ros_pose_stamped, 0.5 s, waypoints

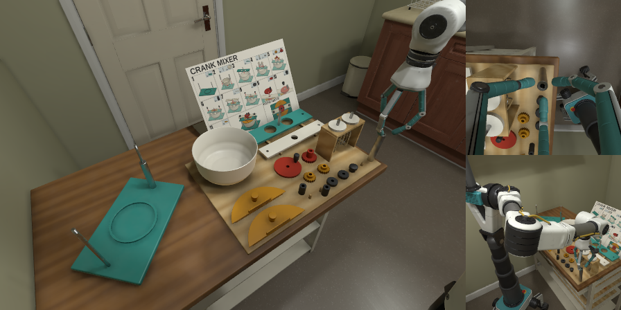R 90 -578 141, 0 0 -100, -52 85 0, 32, tips 0 -23 199, 20 11 199, -19 12 199. Base. Camera 216 132 616, 35 -62 -70, -89 -45 -5
pose: {position: {x: 0.0901, y: -0.5781, z: 0.1409}, orientation: {x: -0.272, y: 0.962, z: 0.002, w: 0.001}}
gripper: {position: 0.0322}
thumb: {thumb_x: 0.0000, thumb_y: -0.0225, thumb_z: 0.1993}
index: {index_x: 0.0197, index_y: 0.0110, index_z: 0.1992}
middle: {middle_x: -0.0192, middle_y: 0.0116, middle_z: 0.1990}
base: {forward: 0.0000, left: 0.0000, turn_left: 0.000}

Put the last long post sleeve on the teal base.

pose: {position: {x: 0.0925, y: -0.5766, z: 0.0849}, orientation: {x: -0.268, y: 0.963, z: -0.002, w: 0.002}}
index: {index_x: 0.0191, index_y: 0.0113, index_z: 0.1991}
middle: {middle_x: -0.0192, middle_y: 0.0117, middle_z: 0.1990}
base: {forward: 0.0001, left: -0.0002, turn_left: 0.000}
